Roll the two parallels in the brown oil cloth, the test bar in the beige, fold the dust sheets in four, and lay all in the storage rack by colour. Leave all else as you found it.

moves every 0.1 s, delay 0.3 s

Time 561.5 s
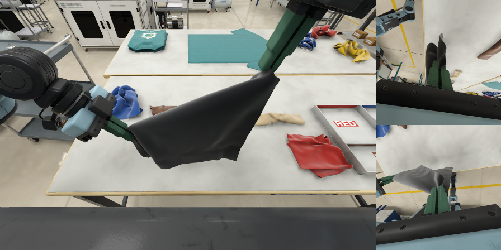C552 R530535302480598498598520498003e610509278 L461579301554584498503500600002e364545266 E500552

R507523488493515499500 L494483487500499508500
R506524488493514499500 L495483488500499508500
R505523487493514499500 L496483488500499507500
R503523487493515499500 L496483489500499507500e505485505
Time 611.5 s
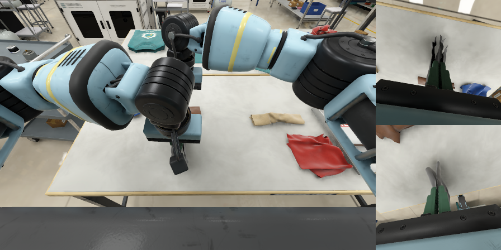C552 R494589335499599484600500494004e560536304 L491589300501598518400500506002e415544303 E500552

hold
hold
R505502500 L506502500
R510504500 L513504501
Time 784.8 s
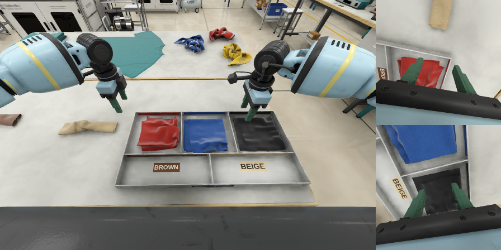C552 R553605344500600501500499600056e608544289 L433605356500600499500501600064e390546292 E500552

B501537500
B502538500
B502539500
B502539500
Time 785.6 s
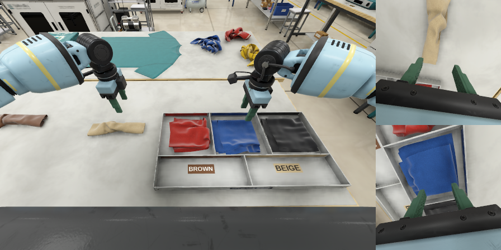C552 R553605344500600501500499600056e608544289 L433605356500600499500501600064e390546292 E500552

B502541500
B502541500
B502541500
B502541500
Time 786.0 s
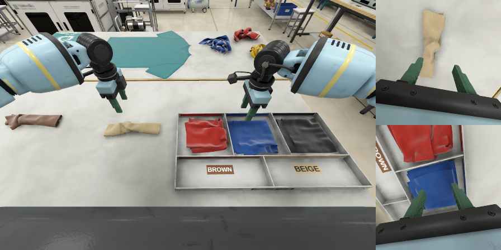C552 R553605344500600501500499600056e608544290 L433605356500600499500501600064e390546292 E500552

B502541500
B501541501
B501540500
B502540500
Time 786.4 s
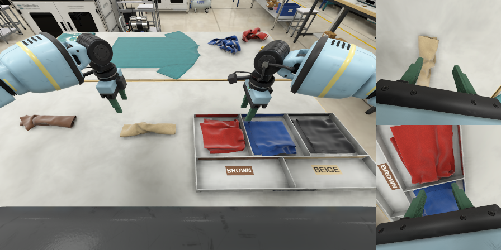C552 R553605344500600501500499600056e608544289 L433605356500600499500501600064e390546292 E500552

B502540500
B502539501
B502538500
B502538500
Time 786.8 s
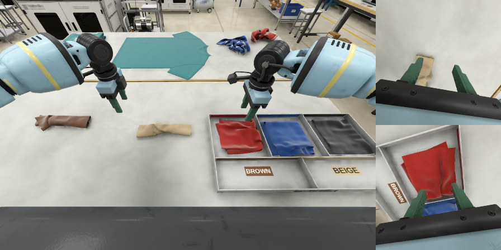C552 R553605344500600501500499600056e608544289 L433605356500600499500501600064e390546292 E500552

B501538500
B501537501
B501535500
B502534500
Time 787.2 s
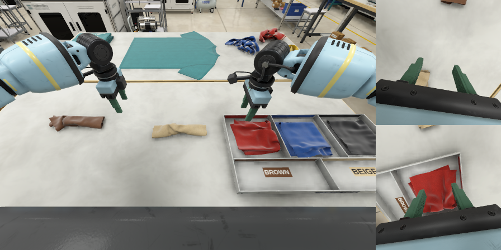C552 R553605344500600501500499600056e608544289 L433605356500600499500501600064e390546292 E500552

B502534500
B501533500
B501532500
B501531501
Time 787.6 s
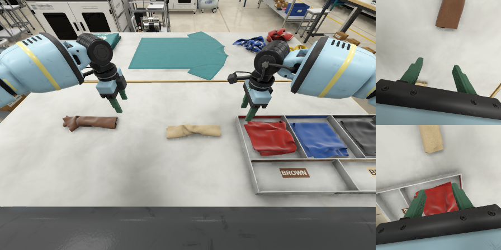C552 R553605344500600501500499600056e608544289 L433605356500600499500501600064e390546292 E500552

B501530501
B501528500
B502527500
B502525500
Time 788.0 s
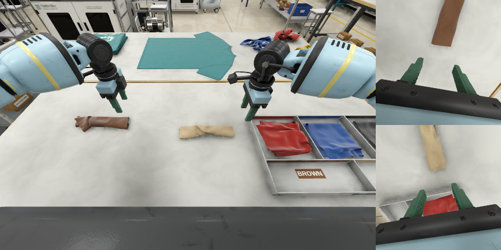C552 R553605344500600501500499600056e608544289 L433605356500600499500501600064e390546292 E500552

L500500500 B501524500
B501523500
B501521500
B501520500
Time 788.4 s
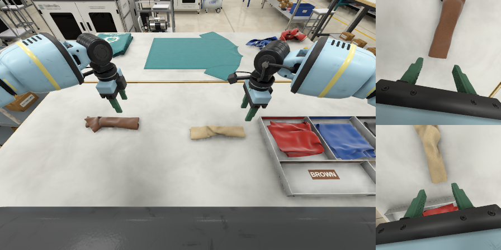C552 R553605344500600501500499600056e608544289 L433605356500600499500501600064e390546292 E500552

B500518500
B500517500
B501515500
B501513500
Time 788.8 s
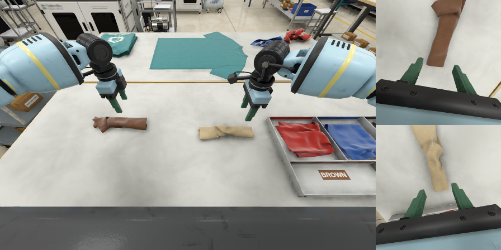C552 R553605344500600501500499600056e608544289 L433605356500600499500501600064e390546292 E500552

B501511500
B500510500
B500509500
B500507500
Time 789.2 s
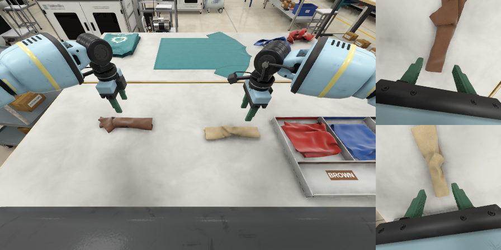C552 R553605344500600501500499600056e608544289 L433605356500600499500501600064e390546292 E500552

B500505500
B500503500
hold
hold
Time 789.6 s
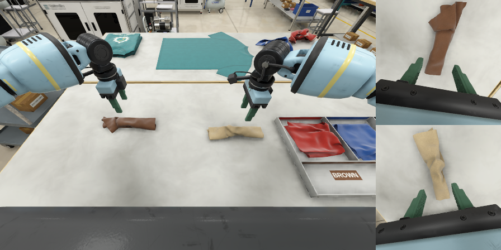C552 R553605344500600501500499600056e609544289 L433605356500600499500501600064e390546292 E500552

R499506499500500500503 L498506501
R497513498500500500509 L496513502500500500503
R495522496 L494523502
R495527495500500500506 L493528502
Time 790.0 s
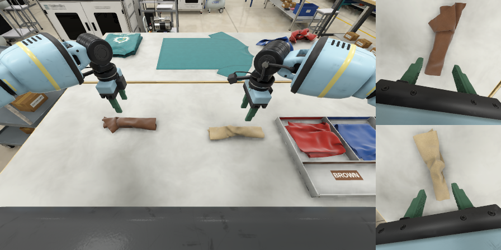C552 R553606344500600501500499600059e608544290 L432605356500600499500501600064e390547292 E500552

R496529495 L494531501
R496526497500501500500 L497528502
R497525498 L500526501
R499524499 L501524500500501500505
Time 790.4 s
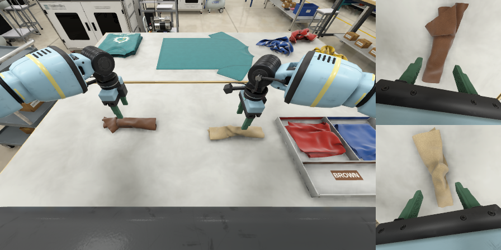C552 R551617342500600500499500600071e607549290 L430617357500600499500501600067e390552291 E500552

R499522501 L500522500
R499521501500500500504 L499520500e503506501
R500520500 L499518500
R501517499 L499516500
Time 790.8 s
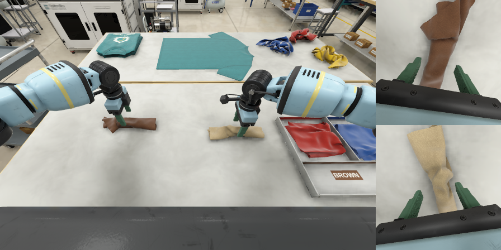C552 R550627342500600500500500600071e606554290 L430627357500600499501501600072e392558292 E500552

R501511500500500500497 L499512500
R501507500 L499507501501500500503
R500503501
L500500500500500500494
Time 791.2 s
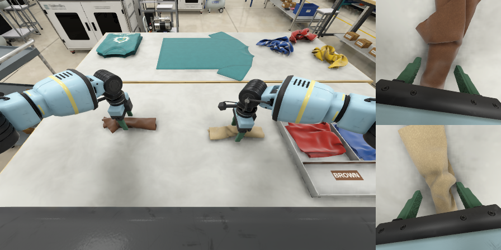C552 R550634341500600500500500600073e604558290 L429634357500600499501501600072e393560292 E500552

R500500500 L500500500
hold
L500500500500499500504
hold
hold
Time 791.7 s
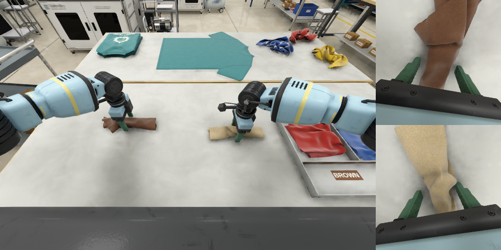C552 R550635342500600500500500600072e604558291 L429635357501600499501501600075e393560292 E500552

hold
R500500500500500500495 L500500500500501500497
L500500500500501500507
hold
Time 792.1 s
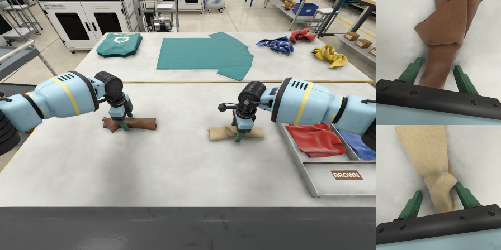C552 R551635342500600500500500600072e604558290 L429635357501600499500501600069e393560292 E500552

hold
R500500500500500500488 L500500500500499500491
hold
hold
hold
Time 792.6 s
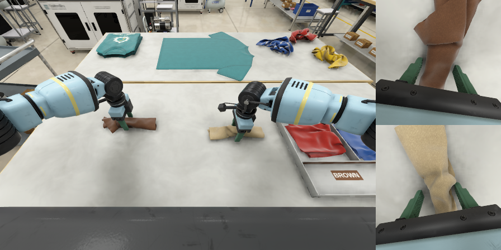C552 R551635342500600500500500600061e604558290 L429635357501600499501501600065e393560292 E500552

R500500500500500500487 L500500500500501500491
hold
hold
hold
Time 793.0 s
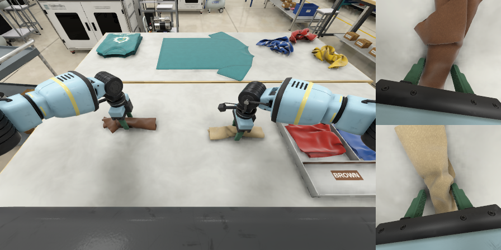C552 R551635342500600500500500600043e604558290 L429635357501600499501501600048e393560292 E500552

R500500500500500500488 L500500500500499500490
hold
R500500499500500500497
hold
R500500500500500500490 L500500500500500500490
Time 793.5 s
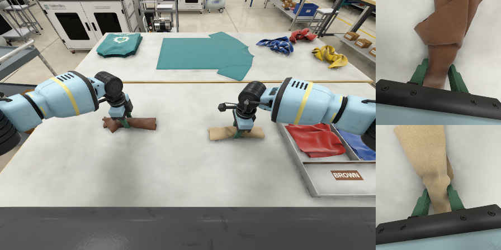C552 R551635342500600500500500600031e604558290 L429635357501600499500501600042e393560292 E500552

R500500500500500500490 L500500500500500500490
R500500500500500500490 L500500500500500500490
hold
hold
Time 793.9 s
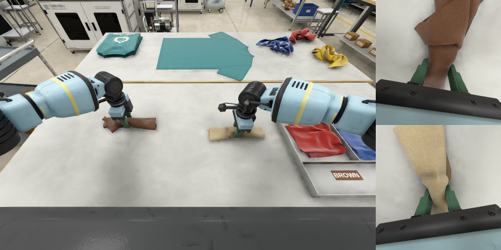C552 R551635342500600500500500600028e604558290 L429635357501600499500501600042e393560292 E500552

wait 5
R499498500 L500498500
R499496500 L500495499
R498493500 L499491500
R499489501 L499488501
R500487501 L500487500
R500486500 L501486499
R500489499 L500488499
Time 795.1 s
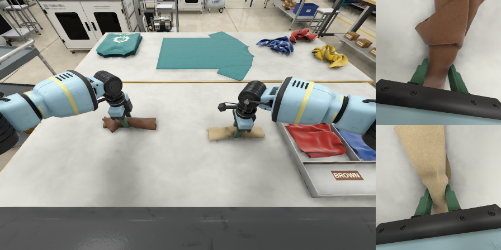C552 R550634341500600500500500600028e605557290 L429633357500600499500501600042e392559291 E500552

R500492499 L500492499
R500496499 L500496499
L500497499
R500498500
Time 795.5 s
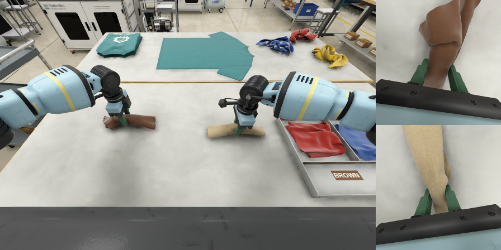C552 R550629342500600500500500600028e605555290 L429628357501600499500501600042e391557291 E500552

hold
hold
hold
hold
hold
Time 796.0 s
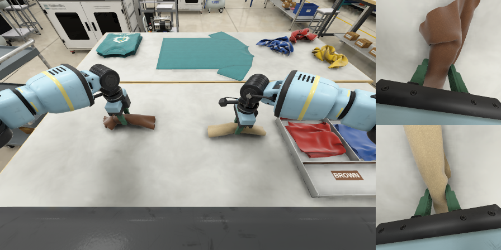C552 R550629342500600500500500600028e605555290 L429628357501600499500501600042e391557291 E500552

hold
R500492499 L500493499
R500485498e502490500 L501486498
R500476496e504486499 L502476496
R500472494e505486498 L503472492
R499474492e505488498 L505475488
R498479490e505490498 L507480486
R497485486e506493497 L509485483
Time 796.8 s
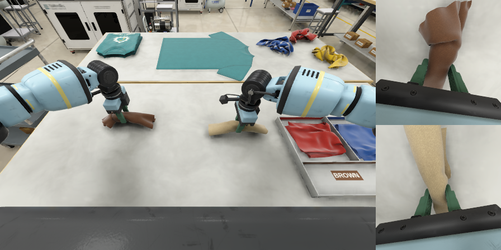C552 R550622341500600500501500600028e607551290 L429622356501600499500501600042e389554290 E500552

R497487483e507494496 L512486480
R496488480e507495495 L515488476e492493495
R495488478e506495495 L518490473e494493496
R494490478e505495496 L518491471e494495495
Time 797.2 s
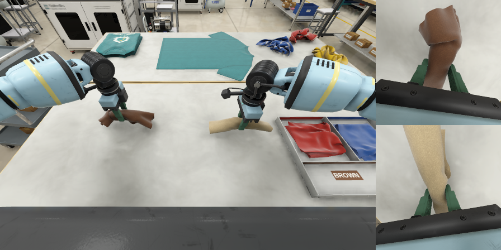C552 R549614336500600500500500600028e610547288 L433614349500600499500501600042e385551288 E500552

R493493478e505496496 L518492469e494497496
R494494478 L517493470e496498497
R495494478 L516494471e496498497
R495495478 L514495473e498498498
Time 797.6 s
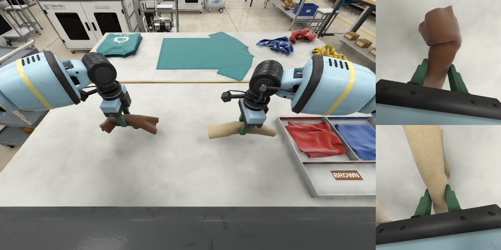C552 R547611327500600500500500600028e612546286 L440610337500600500500500600042e382549286 E500552

R495497478 L513496473
R495496479 L512496474
R495496479 L512497473
R496496479 L512497473
